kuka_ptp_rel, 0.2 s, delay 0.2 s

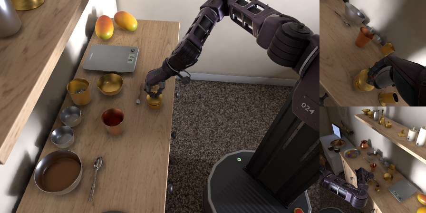R joints 99 112 -117 131 -142 60 -110, 313 -441 860, 1 -2 -100, 82 -57 2, 4, tips 13 32 104, 19 48 105, 5 50 105, -9 36 47, -18 35 43. Torso joints 615. Camera 692 42 1553, -40 -48 -78, -77 64 0

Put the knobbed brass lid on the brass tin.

PTP_REL {A1 -0.14, A2 -0.05, A3 -0.59, A4 0.07, A5 -0.73, A6 -0.28, A7 0.61}
GRIP(0.0)
